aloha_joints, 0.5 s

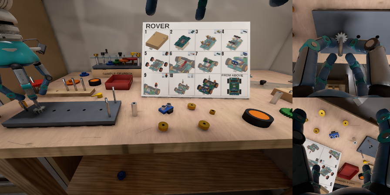R joints 93 17 -47 96 93 -115 8, 354 17 247, 0 0 -100, 0 100 0, 126, tips 0 -73 123, 72 0 123, 0 72 123, -72 0 123. L joints 31 100 -37 133 -88 78 23, 299 409 76, -3 2 -100, 92 -39 -4, 26, tips 0 20 123, 19 0 123, 0 -20 123, -19 0 123. Torso joints 405. Base. Head 19 29. Camera 163 30 203, 83 29 -48, 33 -94 0
[0.548, 1.744, -0.652, 2.322, -1.533, 1.363, 0.401, 0.21, 0.000, 0.020, 0.123, 0.019, 0.000, 0.123, 0.000, -0.020, 0.123, -0.019, 0.000, 0.123, 1.621, 0.295, -0.828, 1.674, 1.630, -2.010, 0.138, 1.00, 0.000, -0.073, 0.123, 0.072, 0.000, 0.123, 0.000, 0.072, 0.123, -0.072, 0.000, 0.123, 0.405, 0.000, 0.000, 0.000, 0.339, 0.504]

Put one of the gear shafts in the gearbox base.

[0.567, 1.774, -0.629, 2.331, -1.484, 1.377, 0.395, 0.23, 0.000, 0.021, 0.123, 0.020, 0.000, 0.123, 0.000, -0.021, 0.123, -0.021, 0.000, 0.123, 1.621, 0.295, -0.828, 1.674, 1.630, -2.010, 0.138, 1.00, 0.000, -0.073, 0.123, 0.072, 0.000, 0.123, 0.000, 0.072, 0.123, -0.072, 0.000, 0.123, 0.405, 0.000, 0.000, 0.000, 0.339, 0.504]
